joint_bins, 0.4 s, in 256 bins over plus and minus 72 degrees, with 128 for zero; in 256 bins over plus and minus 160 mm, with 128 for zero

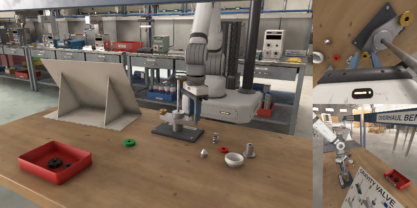R joints -11 18 127 0 36 51, 457 79 84, 0 0 -100, -64 -77 0, 35. Torso joints 505. Base. Camera 1275 421 420, -81 -50 -31, -52 85 -1

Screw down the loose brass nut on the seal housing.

128 128 128 128 128 128 66 128 128 128 128
